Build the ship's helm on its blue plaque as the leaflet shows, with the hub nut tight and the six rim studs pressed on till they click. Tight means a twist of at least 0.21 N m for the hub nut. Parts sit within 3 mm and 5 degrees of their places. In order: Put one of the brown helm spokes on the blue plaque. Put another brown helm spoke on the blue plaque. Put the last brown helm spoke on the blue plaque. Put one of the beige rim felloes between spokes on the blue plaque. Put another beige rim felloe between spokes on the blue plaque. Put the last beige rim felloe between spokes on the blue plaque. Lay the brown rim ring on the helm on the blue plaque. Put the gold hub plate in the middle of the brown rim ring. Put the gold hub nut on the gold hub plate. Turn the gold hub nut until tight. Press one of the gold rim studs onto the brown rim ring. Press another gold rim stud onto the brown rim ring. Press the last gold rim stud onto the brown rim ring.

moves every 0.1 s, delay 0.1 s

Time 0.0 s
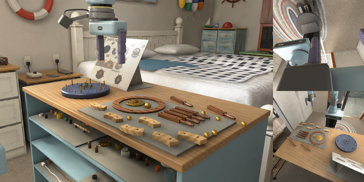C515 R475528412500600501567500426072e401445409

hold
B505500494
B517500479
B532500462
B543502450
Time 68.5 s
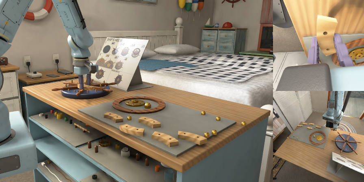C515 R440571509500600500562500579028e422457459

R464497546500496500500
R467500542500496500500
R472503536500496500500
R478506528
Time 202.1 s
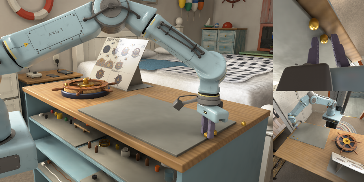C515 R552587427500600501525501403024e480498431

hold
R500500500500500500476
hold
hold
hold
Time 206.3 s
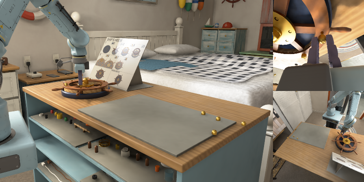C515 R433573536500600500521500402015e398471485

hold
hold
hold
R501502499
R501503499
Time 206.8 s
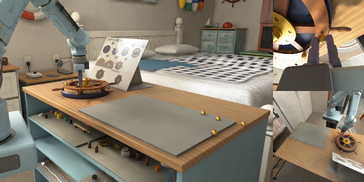C515 R433573536500600500520500402015e397471485

R500505500
R500505500
R500505500
R500504500
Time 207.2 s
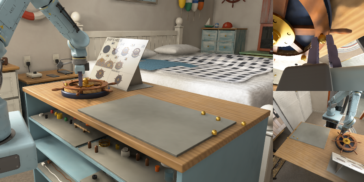C515 R433575536500600500520500402015e398472486

R500505500
R500506500
R500508500
R500509500
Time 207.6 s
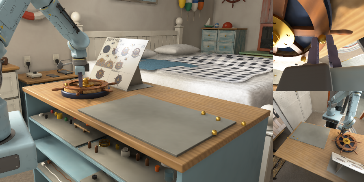C515 R433575536500600500520500402015e398472486

R500509499
R500504499
hold
hold
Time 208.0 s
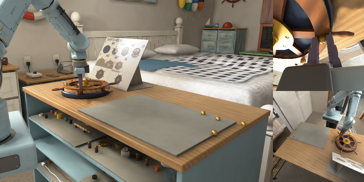C515 R433577536500600500520500402015e398473487

R500502499
R501500499
R501499499
hold
R500498499
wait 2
R501498499500500500515
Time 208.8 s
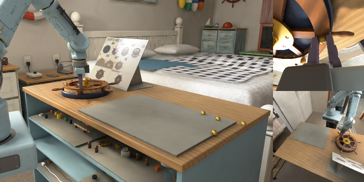C515 R433577536500600500520500402015e398473487

R501498499500500500509
hold
hold
R500499500
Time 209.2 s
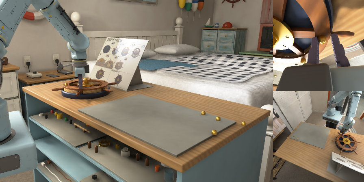C515 R433577536500600500520500402024e398472486

hold
R500495501
R500488501
R503484498
R508485494
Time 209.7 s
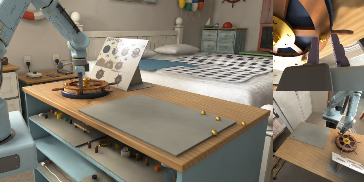C515 R433574537500600500520500402024e398471486

R517486487
R526488479
R535490471
R542493465
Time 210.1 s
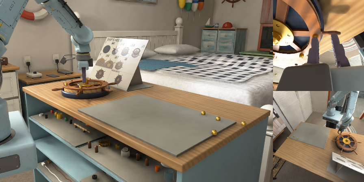C515 R438569532500600500520500402024e401467481

R546496463e524494486
R548499462
R548500461
R549500460
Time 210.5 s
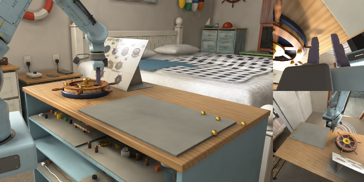C515 R459566515500600500520500402024e412464474

R547500461
R548500461499499500500
R549500461
R548500461500500500500
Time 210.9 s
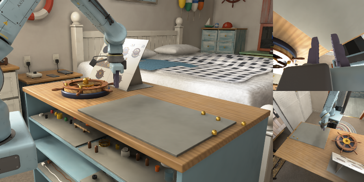C515 R480566497500600500520500402024e426464467

R548500461
R547500461
R547500461e530511487
R548500461
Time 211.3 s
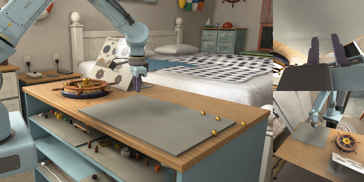C515 R501566480500600500521500402024e440467460

R548501462
R548502461500500500500
R547503461
R547505461
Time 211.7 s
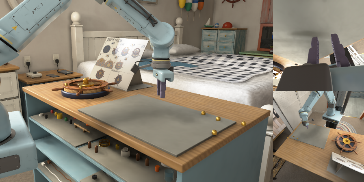C515 R522567462500600500521500402024e454474453

R547508461
R547510462
R544512464
R538513469
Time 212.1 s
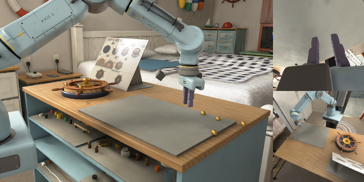C515 R543570445500600500521500402024e469486443

R531515475
R525517480
R516515488
R509512493500500500500
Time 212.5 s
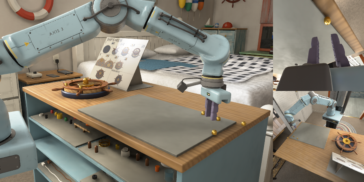C515 R557576433500600500521500402024e480500434

R504508497
R501504499
hold
hold
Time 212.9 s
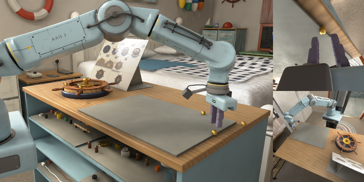C515 R559580431500600500521500402024e482504432

R500505501500501500500
R500510501500503500500
R501513500
R500513500
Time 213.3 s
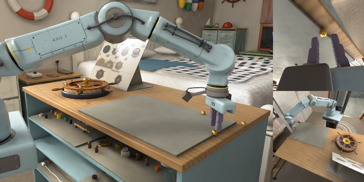C515 R559582431500600500518500402024e482505433

R500510500
R500507501
hold
R500501500
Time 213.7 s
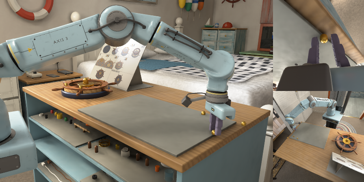C515 R560586431500600500518500402024e483508433

hold
hold
R500500500500500500476
hold
hold
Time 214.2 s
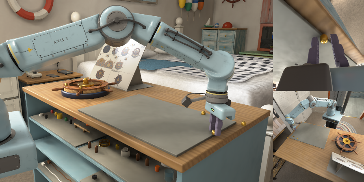C515 R560586431500600500518500402020e483508433

hold
hold
hold
R500496500
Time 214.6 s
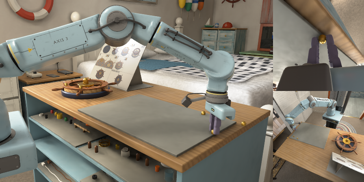C515 R560586431500600500518500402015e483508433

R499489501
R495482505
R490479511
R482477520
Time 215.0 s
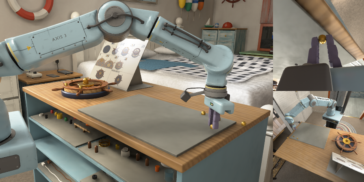C515 R558581433500600500518500402015e482505433

R473478530e476468524
R465480538
R461484542500500500500
R460486543
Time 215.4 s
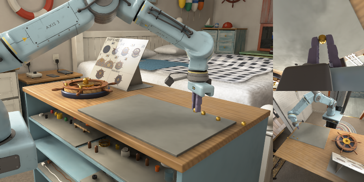C515 R546572447500600500518500402015e473491443

R458488546
R459491546
R459493546500499500500
R459495545
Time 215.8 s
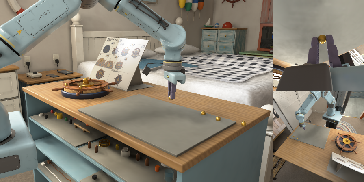C515 R528568467500600500518500402015e459480453

R458496546
R458497546
R458498546
R458499545e470496523
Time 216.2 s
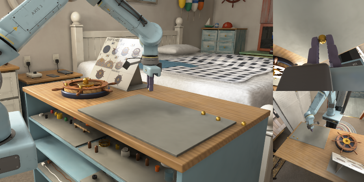C515 R510566487500600500519500402015e446474463

R458500545
R458500546
R459500545500499500500
R458500546
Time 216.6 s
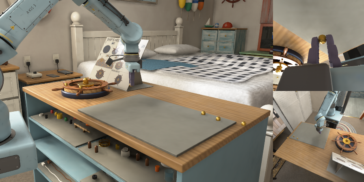C515 R491566507500600500519500402015e433472473

R458501546
R458501546
R458502546
R461503542
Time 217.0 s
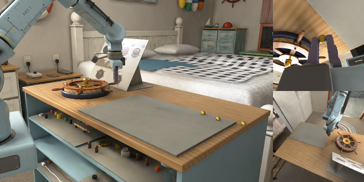C515 R473566528500600500520500402015e422474481

R465506537
R471508532
R478510525
R484510517
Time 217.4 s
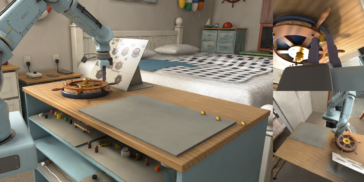C515 R459569543500600500520500402015e413479489

R490509510
R496507505
hold
hold
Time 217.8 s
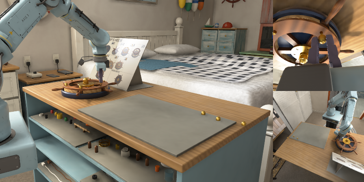C515 R456572547500600500519500402015e411482492

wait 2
R500501500
R501502500
R501503500
R500504500
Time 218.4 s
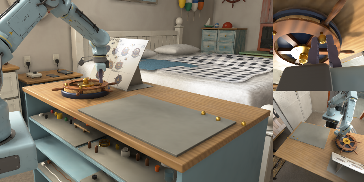C515 R456573548500600500520500402015e412483492

R500505500
R500505500
R500505500
R500505500
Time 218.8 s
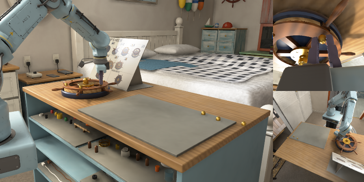C515 R456575548500600500520500402015e412484493

R500505500
R500504500
hold
R500503500
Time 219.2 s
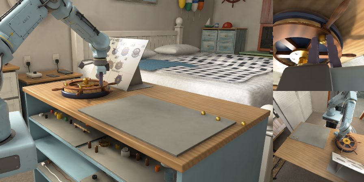C515 R456577548500600500520500402015e412484493

hold
hold
R500502500
R500500500
R500499500
hold
R500498500
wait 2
R500498500500499500514
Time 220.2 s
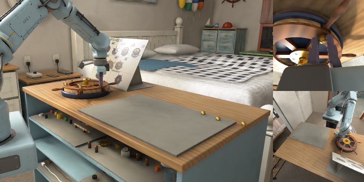C515 R456577548500600500520500402015e412484493

R500498500500499500508
hold
hold
hold
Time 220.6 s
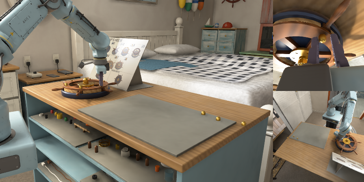C515 R456576548500600501520501402023e412484493

R500500500
R500496501
R500489501
R504485498e496494497
R510484493e500493495
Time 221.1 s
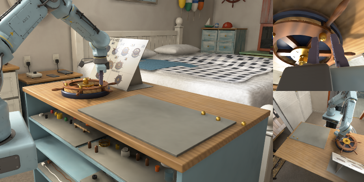C515 R456574548500600500520500402023e412483492

R520486487500499499500e508491491
R532489479500498499500
R541491474500497499500
R548494469501496498500
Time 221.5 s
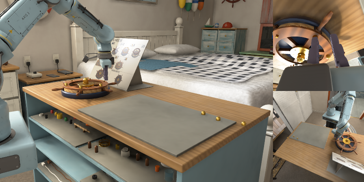C515 R464568542501600500522500402023e415480489

R552497466501496498500
R553499464501496498500
R553500465501496498500
R553500465501496498500
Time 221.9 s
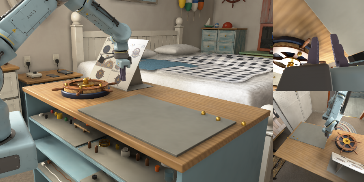C515 R483566529503600502527501404023e428478482

R553500465500497499500
R553500465500497498500
R554501465501496498500
R554501465501496498500
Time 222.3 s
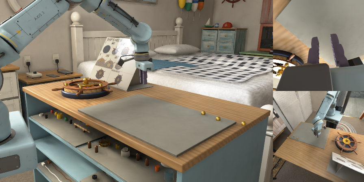C515 R509566512506600503533501406023e442480474

R554502464501496498500
R553505465501496498500
R553507465501496498500
R552509466501497498500
